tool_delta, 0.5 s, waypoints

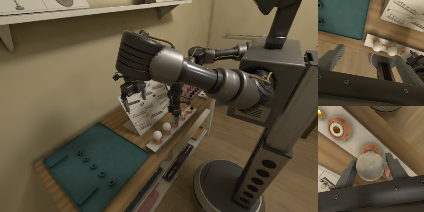R 62 643 722, 0 100 0, 23 0 -97, 62. L -142 400 585, 0 100 0, 58 0 82, 110. Base. Camera 722, -4 59 81, 100 7 0

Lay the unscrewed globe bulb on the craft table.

R500499499500500513500 L501500499 B500500500
